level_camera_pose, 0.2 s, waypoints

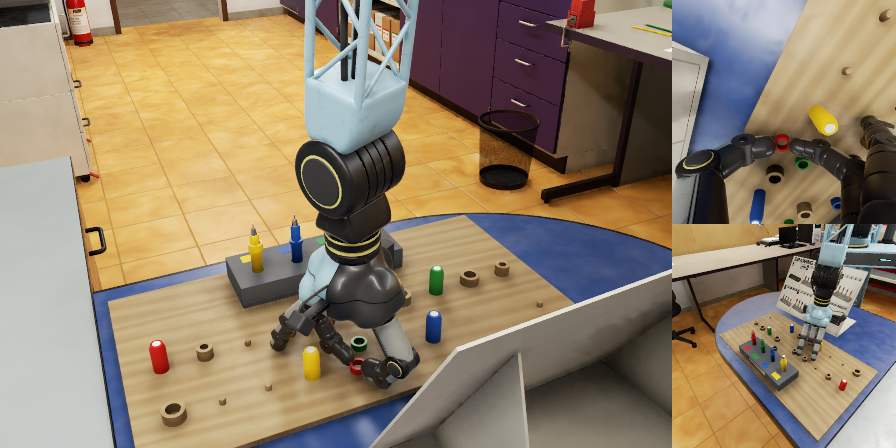R 8 546 616, 1 100 8, -75 -5 66, 15, tips 0 -22 157, 30 105 171, 0 16 160, -30 100 173. Camera 566, -2 49 87, 100 3 0
R502636404501600508425495566015t500500500i500500500m500500500r500500500

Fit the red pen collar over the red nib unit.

R502634404502600507425497566000t500503499i500496502m500495498r500499500
